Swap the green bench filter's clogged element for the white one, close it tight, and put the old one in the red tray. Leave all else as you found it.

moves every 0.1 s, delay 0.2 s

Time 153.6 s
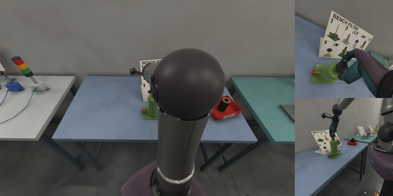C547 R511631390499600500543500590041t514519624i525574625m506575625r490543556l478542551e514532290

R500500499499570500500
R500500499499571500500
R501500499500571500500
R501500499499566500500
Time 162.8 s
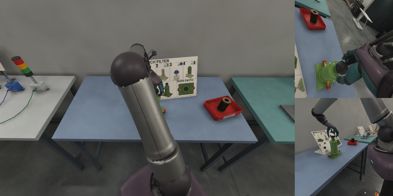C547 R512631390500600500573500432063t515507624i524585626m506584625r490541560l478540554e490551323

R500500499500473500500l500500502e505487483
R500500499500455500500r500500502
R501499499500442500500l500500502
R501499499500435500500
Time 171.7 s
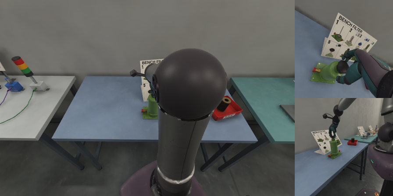C547 R511632390500600499521501598061t515509625i524584626m506585626r490540566l478539559e516532289

R501499500501468500500
R501499500500468500500
R501499500500463501500
R501499500500458501500
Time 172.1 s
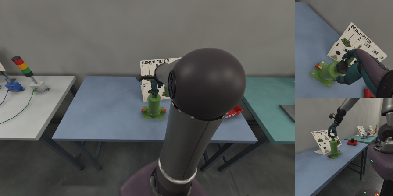C547 R512632390501600499486501599061t515509625i524584626m506585626r490540566l478539559e522532290

R501498500501452501500
R501498500501444501500
R500499499500437501500
R500500499500433501500
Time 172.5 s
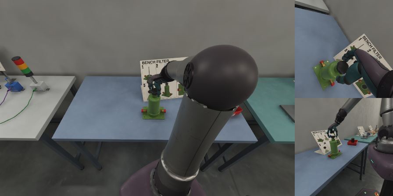C547 R512632390501600499444501583061t515509625i524584626m506585626r490540566l478539559e529533295

R501501499500431501500
R502501499500430500500
R502501499499430500500t500504500i500496500m500496500
R502501499499436499500t500508500m500496499r500500499
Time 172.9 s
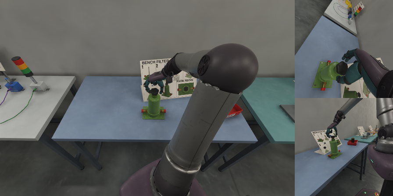C547 R511631390500600501403500523061t515509625i524584626m506585626r490540566l478539559e540539309

R501501499499444499500t500503500m500497500r499500500
R501500498499462499500t500510499i500495500m500494499r500500499
R501500498t500499500i500500499m501500500r500500501
Ri500501500m500501500
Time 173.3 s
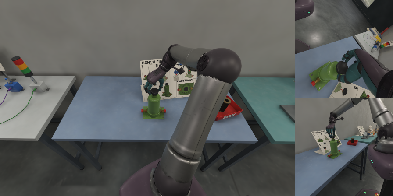C547 R511632390499600501413500451052t515514625i524581626m506581625r490540566l478539559e546550325

Rt499496500
hold
Rt500499500r500500499
R500500499t500505500i500495500m500495500
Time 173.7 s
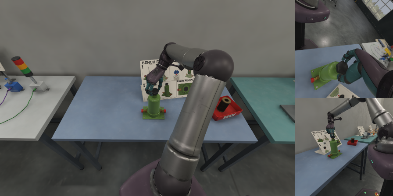C547 R512632390499600500423500436052t515514625i524581625m506580625r490540567l478539559e545552328

hold
Rt500505500i500495500m500495500
Rt500499500i500495500m500499500
R500499499500506500500t500499500i500498500m501500500
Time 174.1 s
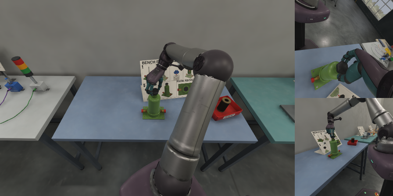C547 R512632390500600500423500436046t515516625i524576626m506577625r490540566l478539559e545552329

R500500499500520500500t501513498i499494499m500494499r500500499l500501499
R501500499500536500500t502529493i498488497m500487496r500500497l501501498
R500500499501551500500t504539488i498481495m499481494l501501497
R500499499501560500500i498481495r500500497
R500499499501564500500t504538488i498479495m499481494r500500497l500500498
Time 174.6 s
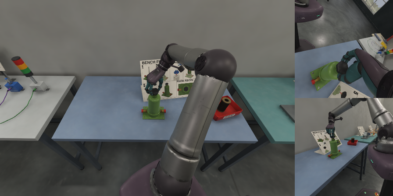C547 R512632390500600499413500451043t515517624i524574625m506575625r490540565l479539558e546550325

R500499499500565500500r500500497l500500498
R500499499500565500500r500500497l500500498
R501499499500565500500
R501500499501565500500t505539487r500501497l500501498
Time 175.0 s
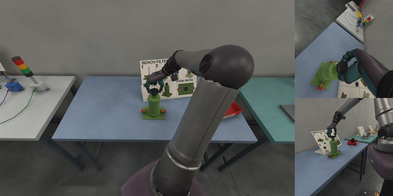C547 R511632390500600500402500519041t515518624i525573625m505574625r490540561l479540555e541540310

R501499499501560500500
R501500499501550499500
R501500499500540499500r500501499l500501498
R501500498500534499500
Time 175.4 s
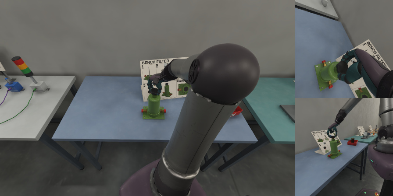C547 R512632390500600499441500581041t514518624i525574625m505574625r490541558l478541553e530534296

R501500498500532500500
R501500498500531500500t504538487r499501499
R501500498500531499500
R501500498500531499500e481500498
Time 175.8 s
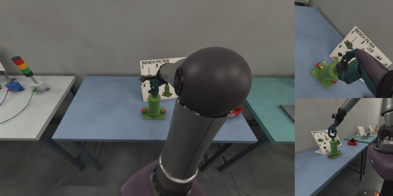C547 R512632390500600500482500598041t515518624i525574625m505574625r490542557l478542551e523532290

R501500498500532499500
R501500498499536499500
R501499499499541499500
R501500499499546498500
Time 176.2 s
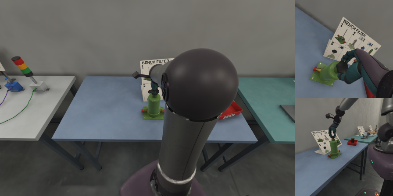C547 R512632390499600500517500599041t514518624i525574626m505575625r490542556l478542551e518532288

R501500499499553498500e470508523
R501500498499557498500
R501500498499556499500
R500500498499551499500
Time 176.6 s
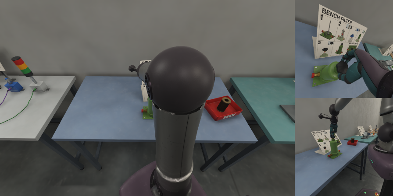C547 R512632390499600500563501578041t514518624i525574626m505575625r490542556l478542551e511533293

R500500498499544499500
R500500498499540499500i496479494m501481494r500501500
R500500498499537500500
R500500498500536500500
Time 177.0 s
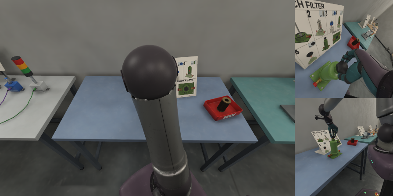C547 R512632390500600500596500528041t514518624i525574626m505575625r490542556l478542551e501537303

R500500498500536500500
R500500498500536500500t507537488
R500499498499537501500
R500499497499537501500t510537488m499480493
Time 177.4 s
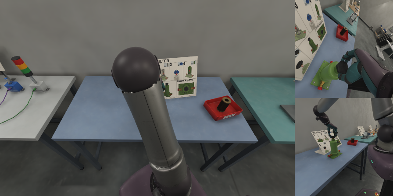C547 R512632390501600501599500486041t512518624i525574625m507575625r490543556l478542551e494542311

R500499497499537501500
R499499497500533501500t512538487i495479494m498480493
R499499497500523501500
R499499496500513501500t516538487
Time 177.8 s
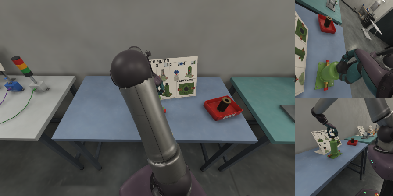C547 R512632390501600500585500448041t510519624i526573625m508575625r490543556l478542551e491548319

hold
Rt519538487
hold
Rt516535490i496481495m498481494
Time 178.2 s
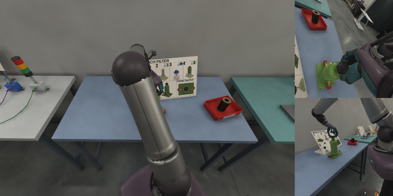C547 R512632390501600501574500433040t508519624i526573625m508576625r490543556l478542551e491550323

Rt508517498i497491499m499491498
Rt499500500i500501500m500501500
Rt499498500i499503500m500503500
Rt500497499i500505500m500505500
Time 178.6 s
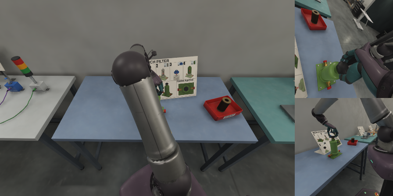C547 R512632390500600500574500433042t508517624i527573626m508576626r490543556l478542551e491550323

Rt502488499i499512500m500512500r500499502l500499501
Rt505484500i499518499m499514500r500500504l501498505
Rt505489501i498512500m499509500r500499504l500499504
Rt504497501i498504500r500497504l500499503
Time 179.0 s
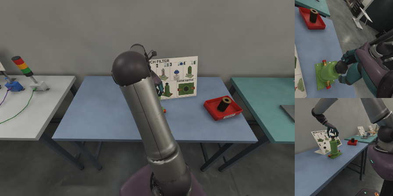C547 R512632390500600500573500432060t509509624i526583626m508585626r490542557l478541552e491550323

Rm499500500r500497504l501498503
Rr500499505
R501494500t501501500l501499502
R500485500l500500501
